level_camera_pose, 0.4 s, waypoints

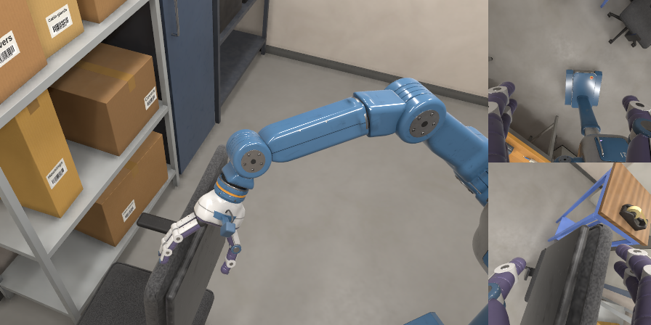R -67 752 449, -39 81 -43, -89 -46 -5, 111, tips 0 -64 146, 12 64 147, -12 64 147. L 332 565 97, 0 100 0, -40 0 92, 126, tips 0 75 145, 12 -74 147, -12 -74 147. Camera 1188, 2 73 68, 100 -3 0
R483688362461581457411454495111t500500500i500500500m500500500 L583641274500600500460500592126t500500500i500500500m500500500

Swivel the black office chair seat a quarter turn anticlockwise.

R474693363451577459413455519105t500504499i500496499m500496499
